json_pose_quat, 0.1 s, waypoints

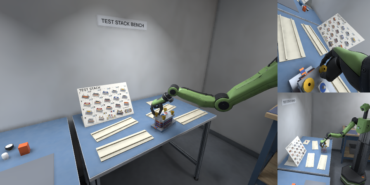R 692 -214 110, 0 -9 -100, 100 -2 0, 15, tips 10 31 123, 25 60 125, 2 61 124, -10 41 59. Base. Camera 539 613 559, 32 -89 -32, -94 -34 1
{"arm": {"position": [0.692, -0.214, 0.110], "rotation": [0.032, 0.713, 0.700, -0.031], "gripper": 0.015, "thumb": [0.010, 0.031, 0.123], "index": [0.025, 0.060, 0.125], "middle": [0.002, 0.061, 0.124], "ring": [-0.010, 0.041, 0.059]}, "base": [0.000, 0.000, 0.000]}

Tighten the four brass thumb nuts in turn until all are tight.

{"arm": {"position": [0.692, -0.217, 0.112], "rotation": [-0.008, 0.772, 0.635, 0.011], "gripper": 0.000, "thumb": [0.021, 0.068, 0.105], "index": [0.021, 0.044, 0.118], "middle": [0.005, 0.043, 0.116], "ring": [-0.010, 0.041, 0.058]}, "base": [0.000, 0.000, -0.001]}
